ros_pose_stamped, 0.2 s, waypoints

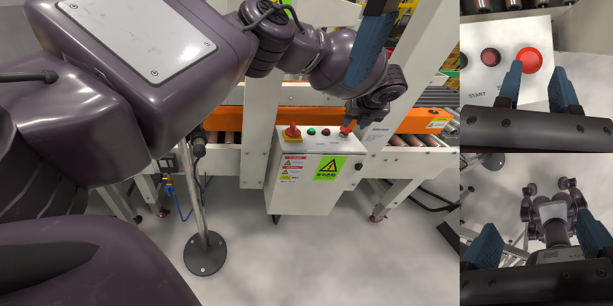R 508 54 1128, 0 0 -100, 0 -100 0, 94. L 958 159 858, 44 19 -88, 47 -88 5, 36. Camera 305 61 1181, 52 54 -66, 72 -69 0
right_pose: {position: {x: 0.5083, y: 0.0536, z: 1.1283}, orientation: {x: 1.000, y: -0.001, z: 0.001, w: 0.001}}
right_gripper: {position: 0.0940}
left_pose: {position: {x: 0.9579, y: 0.1586, z: 0.8575}, orientation: {x: -0.938, y: -0.243, z: -0.245, w: 0.036}}
left_gripper: {position: 0.0359}

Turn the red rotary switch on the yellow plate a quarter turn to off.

right_pose: {position: {x: 0.5079, y: 0.0534, z: 1.1285}, orientation: {x: 1.000, y: -0.001, z: 0.001, w: 0.001}}
left_pose: {position: {x: 0.9299, y: 0.1619, z: 0.8512}, orientation: {x: -0.916, y: -0.290, z: -0.256, w: 0.101}}
left_gripper: {position: 0.0454}
